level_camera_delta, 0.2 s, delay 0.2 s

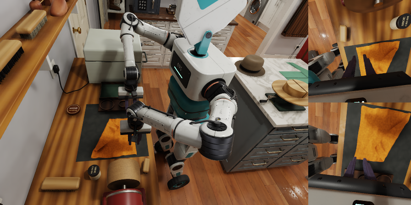R -55 756 659, 1 100 -10, -99 0 -14, 27. L -17 737 451, -2 100 10, -99 -1 -15, 28. Base. Camera 830, 8 71 70, 99 -11 0

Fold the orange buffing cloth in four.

R517504507499499500504 L517523503500500499500 B500500500
